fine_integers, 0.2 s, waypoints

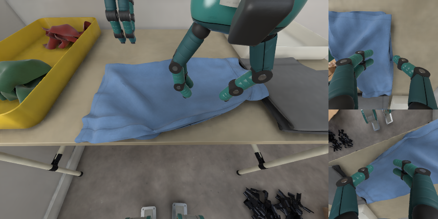R 320 -70 112, 0 0 -100, 28 96 0, 44, tips 0 -31 145, 12 30 146, -12 30 146. L 498 84 132, 0 0 -100, 100 0 0, 43, tips 0 31 146, 12 -30 146, -12 -30 147. Base. Head 0 54. Camera 181 0 248, 58 0 -81, 0 -100 0
32024,-7042,11184,-4468,-31050,37,4350,0,-3077,14528,1151,2955,14627,-1152,3011,14617,49772,8357,13234,-22170,-22211,-38,4348,0,3084,14551,1151,-2988,14633,-1151,-2959,14662,0,0,0,-10,9480

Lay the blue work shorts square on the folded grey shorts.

32042,-6597,11080,-6898,-30602,32,4294,0,-3088,14524,1151,2967,14620,-1151,3023,14610,50318,7307,12672,-22104,-22332,-64,4362,0,3071,14547,1152,-2999,14627,-1151,-2996,14655,62,0,0,-10,9475
